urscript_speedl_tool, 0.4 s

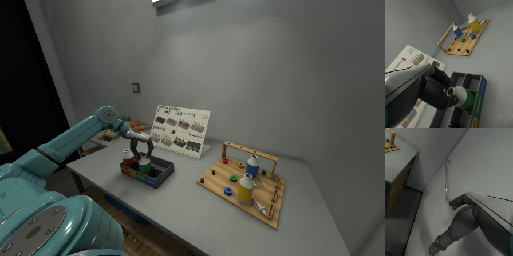R 405 140 -315, 0 100 0, 82 0 57, 96, tips 15 -12 123, 21 106 124, 4 106 125. L -218 322 502, 1 100 2, -89 2 -46, 17, tips 15 -29 124, 24 -61 125, 7 -60 125. Base. Head 55 21. Camera 451, 0 35 94, 100 0 0

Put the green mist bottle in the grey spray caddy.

speedl(in_tool([0.000, 0.000, 0.000, 0.00, 0.00, 0.00]), a=5) # right
rq_move(0) # right
set_thumb([0.000, 0.000, 0.000]) # right
set_index([0.000, 0.000, 0.000]) # right
set_middle([0.000, 0.000, 0.000]) # right
speedl(in_tool([0.002, 0.000, 0.017, 0.00, 0.00, 0.00]), a=5) # left
rq_move(249) # left
set_thumb([0.002, -0.005, 0.000]) # left
set_index([0.000, 0.000, 0.000]) # left
set_middle([0.000, 0.000, 0.000]) # left
set_base([0.000, 0.000, 0.000])
set_head([0.00, 0.00])
